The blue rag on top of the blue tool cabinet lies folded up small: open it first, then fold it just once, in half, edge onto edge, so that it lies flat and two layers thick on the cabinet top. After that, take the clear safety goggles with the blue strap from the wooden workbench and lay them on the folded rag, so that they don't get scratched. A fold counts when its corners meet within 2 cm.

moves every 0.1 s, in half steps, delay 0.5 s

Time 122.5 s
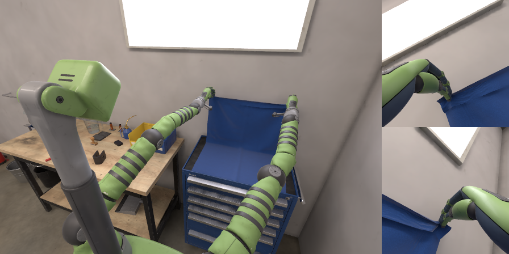C528 R656604513544539581519408534000t511537645i521542642m505549644e580632380 L538604554544539581481592466000t513465646i523454642m506450644e455610421

R477574438468496517500 L473574440470500516500
R473570435464494518500 L469564435466498517500e482434464
R474568433462494519500 L471562434462496519500e488442462
R474570431460494519500 L474562431460496519500e498450460
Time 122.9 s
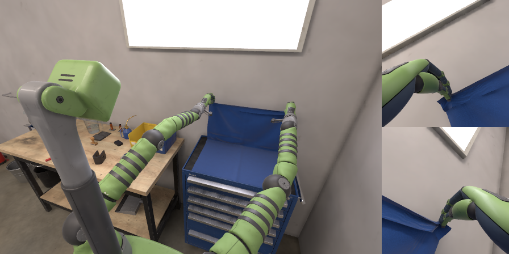C528 R656618512543545578522410539000t511537645i521542642m505549644e588643374 L538618553542545579479589461000t513465646i523454642m506450644e455607419

R475568428460494519500 L476564430460496519500e515462454
R475568428458494520500 L476566430460494519500e538472443
R473568429458492520500 L474566431458494520500i497514493m499511494e567490429
R474566431457492521500 L474564433458494520500e591510418
